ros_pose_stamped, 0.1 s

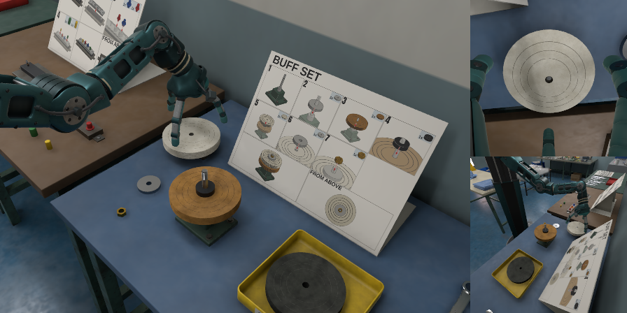R 575 336 89, 0 0 -100, -99 15 0, 148, tips 0 -86 152, 74 42 152, -74 43 152. Base. Camera 384 -525 726, 26 71 -65, 94 -33 2
pose: {position: {x: 0.5745, y: 0.3361, z: 0.0885}, orientation: {x: 0.651, y: -0.759, z: 0.001, w: 0.001}}
gripper: {position: 0.1478}
thumb: {thumb_x: 0.0000, thumb_y: -0.0862, thumb_z: 0.1519}
index: {index_x: 0.0736, index_y: 0.0425, index_z: 0.1518}
middle: {middle_x: -0.0744, middle_y: 0.0430, middle_z: 0.1518}
base: {forward: 0.0000, left: 0.0000, turn_left: 0.000}

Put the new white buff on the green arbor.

pose: {position: {x: 0.5745, y: 0.3331, z: 0.0774}, orientation: {x: 0.651, y: -0.759, z: 0.001, w: 0.001}}
thumb: {thumb_x: 0.0000, thumb_y: -0.0912, thumb_z: 0.1489}
index: {index_x: 0.0795, index_y: 0.0455, index_z: 0.1488}
middle: {middle_x: -0.0794, middle_y: 0.0459, middle_z: 0.1488}
